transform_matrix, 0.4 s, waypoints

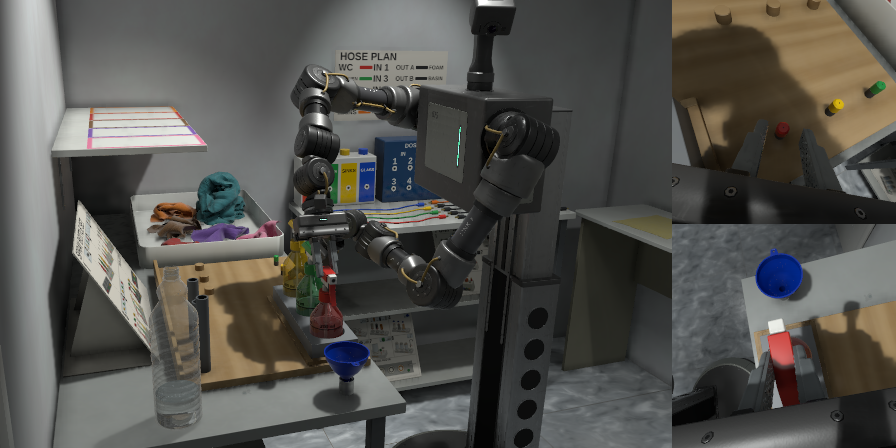R 489 201 199, -2 50 -87, 100 4 0, 21. L 468 -163 64, 59 -39 -70, -55 -83 0, 35. Base. Camera 860 1463 695, -28 -92 -29, -96 29 2
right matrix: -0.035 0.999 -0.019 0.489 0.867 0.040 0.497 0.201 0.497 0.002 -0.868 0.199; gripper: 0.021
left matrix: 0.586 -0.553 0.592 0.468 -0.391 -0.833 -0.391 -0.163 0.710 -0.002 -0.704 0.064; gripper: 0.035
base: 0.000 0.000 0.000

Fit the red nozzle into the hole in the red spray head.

right matrix: -0.035 0.999 -0.019 0.489 0.867 0.040 0.496 0.201 0.496 0.001 -0.868 0.199; gripper: 0.000
left matrix: 0.590 -0.553 0.588 0.474 -0.395 -0.833 -0.387 -0.167 0.704 -0.004 -0.710 0.057; gripper: 0.041
